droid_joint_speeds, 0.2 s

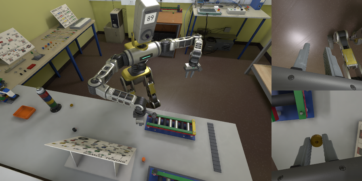R joints 99 50 -103 93 -85 84 -13, 479 -261 893, 1 0 -100, 83 -56 1, 24. L joints 94 79 -86 130 -85 95 27, 319 299 928, 1 0 -100, -41 -91 -1, 30. Torso joints 347. Base. Camera 836 -457 1665, -60 29 -74, 47 88 -4

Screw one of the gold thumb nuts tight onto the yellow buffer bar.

[0.01, 0.02, 0.00, 0.03, 0.00, 0.00, 0.01, 1.00, 0.01, 0.03, 0.01, 0.05, 0.01, 0.01, 0.02, 0.73, 0.000, 0.185, 0.005, 0.39]
